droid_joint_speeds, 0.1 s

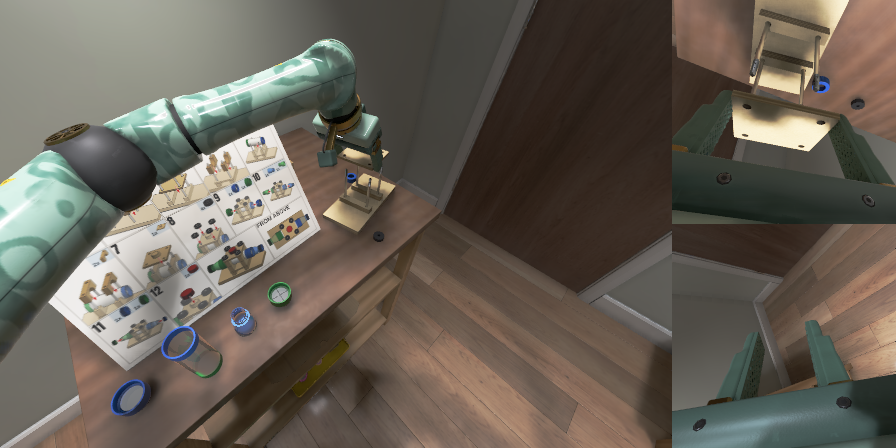R joints -20 51 65 129 89 -92 97, 417 -563 944, 74 -21 -64, -66 -41 -63, 38. L joints 102 10 -78 70 96 -89 56, 681 -18 916, 40 -25 -88, 51 86 -1, 85. Torso joints 190. Base. Head 3 48. Camera 215 4 1220, 67 3 -74, 5 -100 0

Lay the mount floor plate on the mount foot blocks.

[0.00, 0.00, 0.00, -0.02, 0.00, 0.01, -0.02, 0.65, -0.07, -0.02, -0.02, -0.01, -0.09, 0.07, -0.01, 0.32, 0.000, 0.000, 0.000, 0.00, 0.00, 0.00]
